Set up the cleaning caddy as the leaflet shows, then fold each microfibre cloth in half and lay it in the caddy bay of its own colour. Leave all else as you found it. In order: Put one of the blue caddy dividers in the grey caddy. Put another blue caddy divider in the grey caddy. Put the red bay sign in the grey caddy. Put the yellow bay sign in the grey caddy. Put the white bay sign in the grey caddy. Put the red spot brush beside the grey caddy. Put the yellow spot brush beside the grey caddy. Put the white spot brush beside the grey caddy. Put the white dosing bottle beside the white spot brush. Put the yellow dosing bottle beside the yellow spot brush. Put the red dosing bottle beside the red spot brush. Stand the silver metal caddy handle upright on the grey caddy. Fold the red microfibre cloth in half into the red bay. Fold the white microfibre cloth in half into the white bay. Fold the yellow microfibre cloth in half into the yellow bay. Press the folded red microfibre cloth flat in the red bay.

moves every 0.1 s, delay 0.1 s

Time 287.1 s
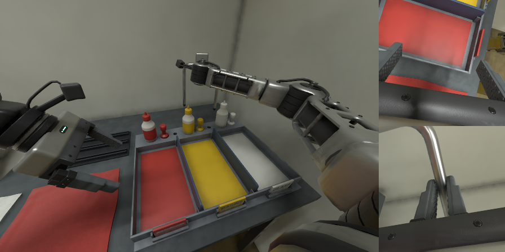C536 R512535418507506600501400506015e571541329 L459564298554581521536500407109e382548240 E474536

R485500486501486500500
R486501485501485500500e517498493
R485501485502485500500e516497493
R485500485502485500500
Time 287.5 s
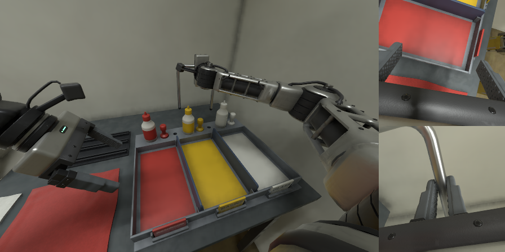C536 R505535412485504599500400504015e578541326 L459564298554581521536500407109e382548240 E474536

R484500485502485500500
R485500484502486500500
R488501482501487500500
R492501479501488500500
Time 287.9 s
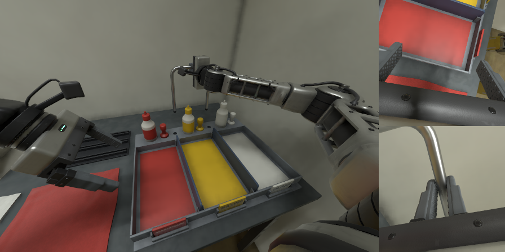C536 R499535405464501593500400501015e584541323 L459563298554581521536500407109e382547240 E474536

R496502474501492500500
R500503471
R504504468
R507505466
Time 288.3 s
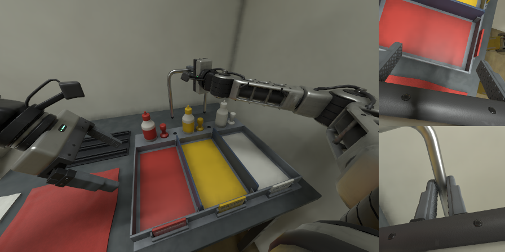C536 R497536394454500589500400500015e590541320 L459563298554581521536500407109e382547240 E474536

R507507466
R507507469
R505507478
R504507488
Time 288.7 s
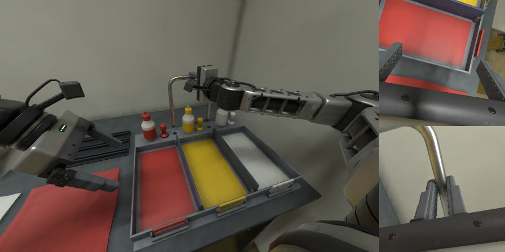C536 R500539380454500589500400500015e596542315 L459563298554581521536500407109e382548240 E474536

R502505496
hold
hold
hold
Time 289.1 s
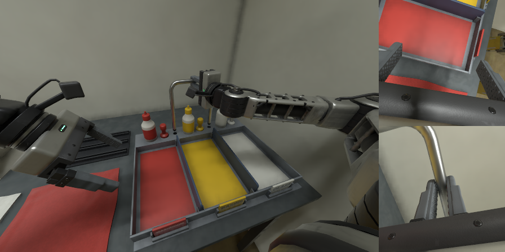C536 R501541377454500589500400500015e597543314 L459563298554581521536500407109e382547240 E474536

R500501498
R501503497
R501504498
R501503500
R500503501
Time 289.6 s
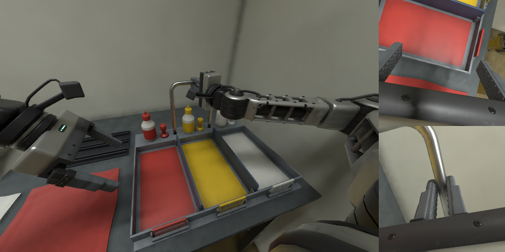C536 R501542376454500589500400500015e598543313 L459563298554581521536500407109e382547240 E474536

R500503500
R500502500
R500501500
hold
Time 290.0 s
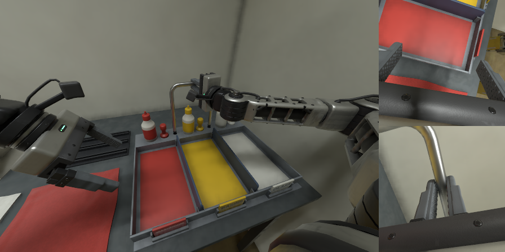C536 R502543376454500589500400500015e598543313 L459563298554581521536500407109e382547240 E474536

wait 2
R500500499
R501501499
R501501500
R500501500
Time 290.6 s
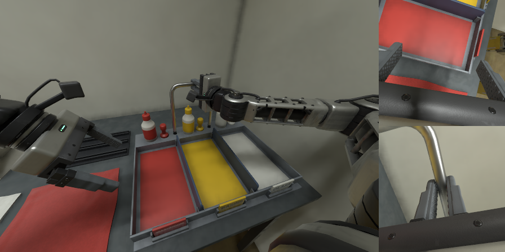C536 R502544376454500589500400500015e598544313 L459563298554581521536500407109e382547240 E474536

R500502500
R500502500
R500502500
R500503500
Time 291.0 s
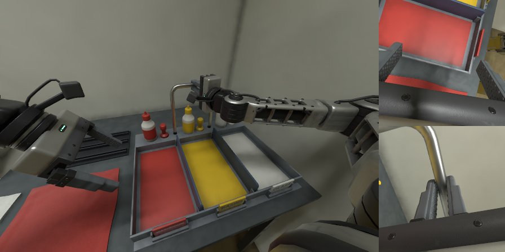C536 R502545376454500589500400500015e598544313 L459563298554581521536500407109e382547240 E474536

R500504500
R500504500
R500505500e500498500
R500505500
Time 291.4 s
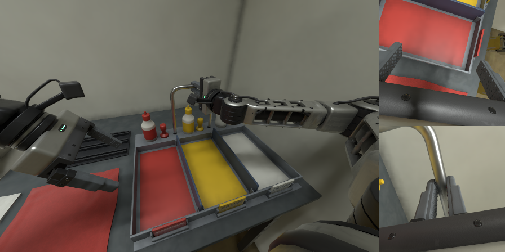C536 R502546376454500589500400500015e598544313 L459563298554581521536500407109e382547240 E474536

R500504500
R500506500
R500505500
R500504500
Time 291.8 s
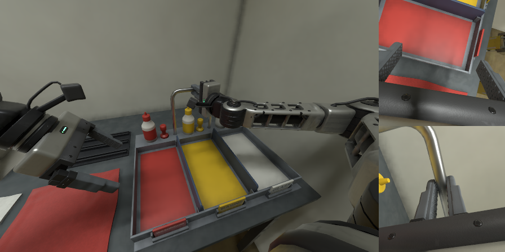C536 R502549376454500589500400500015e598545313 L459564298554581521536500407109e382548240 E474536

R500504500
R499504500
R499503500
R500503500
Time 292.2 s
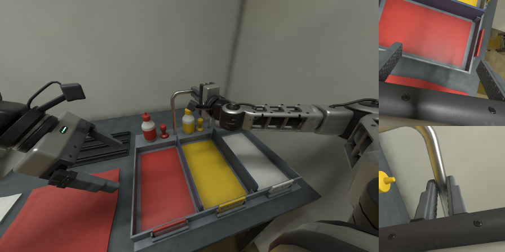C536 R502551376454500589500400500015e598546313 L459564298554581521536500407109e382548240 E474536

hold
R500502500
R500502500
hold
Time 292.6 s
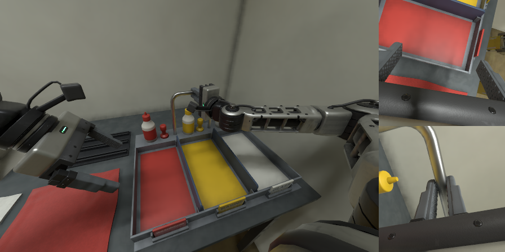C536 R502552376454500589500400500015e597546313 L459564298554581521536500407109e382548240 E474536

R500501499
R500502499
R500503500
hold
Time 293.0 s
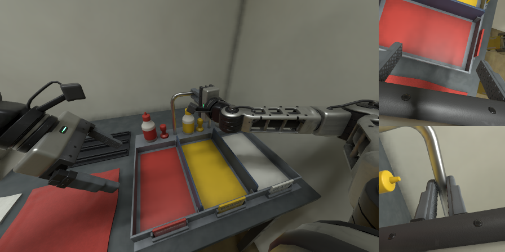C536 R502553376454500589500400500015e597546313 L459564298554581521536500407109e382548240 E474536

hold
R499504500
hold
R499505500
R499506501
hold
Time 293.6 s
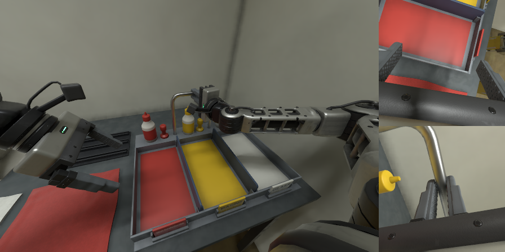C536 R502553376454499589500400499015e597547313 L459564298554581521536500407109e382548240 E474536

R500507500
R500508500
hold
R499509502
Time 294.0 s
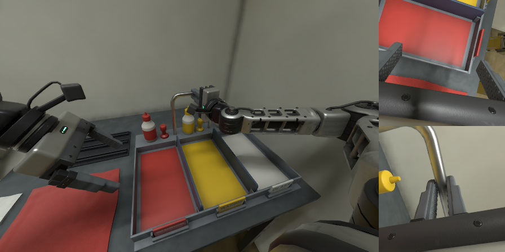C536 R502553376454498589501400498015e597547313 L459564298554581521536500407109e382548240 E474536

R499510501
R500511500
R500512500
hold
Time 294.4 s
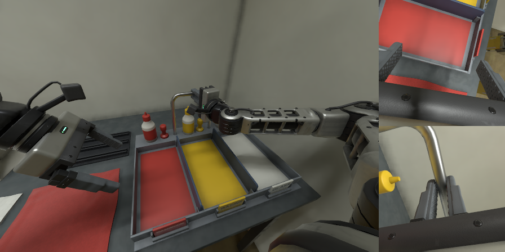C536 R502553376454497589501400497015e597547314 L459564298554581521536500407109e382548240 E474536

hold
R500511501
R500509501
R500507501
R500505501
R500504501
R500503501
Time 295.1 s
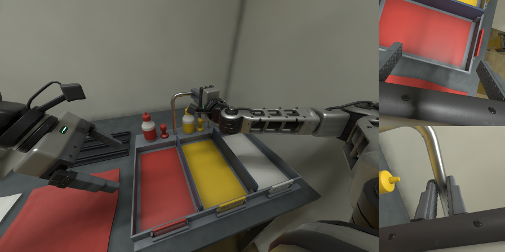C536 R502553376454498589501400498015e597547313 L459564298554581521536500407109e382548240 E474536

R500502500
hold
hold
hold
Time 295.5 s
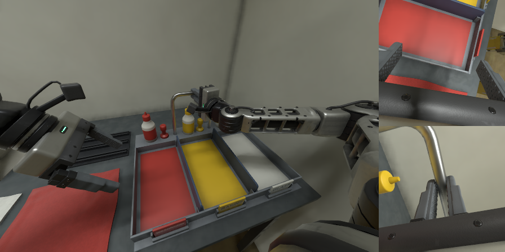C536 R502553376454499589500400499015e597547313 L459564298554581521536500407109e382548240 E474536

R500501500
hold
R500500500
R500499500
R500498500
R500497499
R500497500
